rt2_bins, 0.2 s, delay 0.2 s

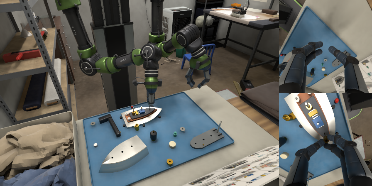R 385 42 892, -10 2 -99, -92 38 10, 0, tips 0 -10 146, 12 12 147, -12 1 144. L 428 261 960, 0 0 -100, 80 59 0, 15, tips 0 17 146, 12 -15 146, -12 -15 147. Base. Camera 975 -220 1419, -76 26 -59, 36 93 -4

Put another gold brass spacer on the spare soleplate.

0 128 128 124 128 128 128 255 128 128 128 128 128 128 128 128 128 128 128 128 128 128 128 225 128 128 128 128 128 128 128 128 128 128 128 128
